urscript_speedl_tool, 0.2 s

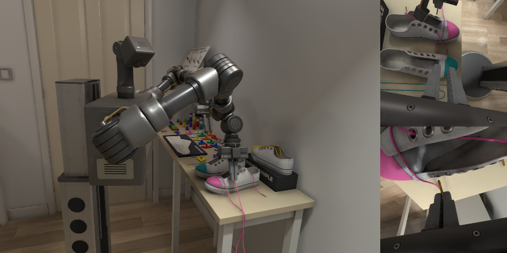R 188 423 870, 6 93 -35, 98 0 17, 2. L 99 293 1101, 10 81 -58, -98 0 -18, 12. Base. Camera 507, 1 25 97, 100 -4 0

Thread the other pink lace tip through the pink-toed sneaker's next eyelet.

speedl(in_tool([0.000, 0.000, 0.000, 0.00, 0.00, 0.00]), a=5) # right
rq_move(254) # right
speedl(in_tool([0.000, 0.000, 0.000, 0.00, 0.00, 0.00]), a=5) # left
rq_move(226) # left
set_base([0.000, 0.000, 0.00])
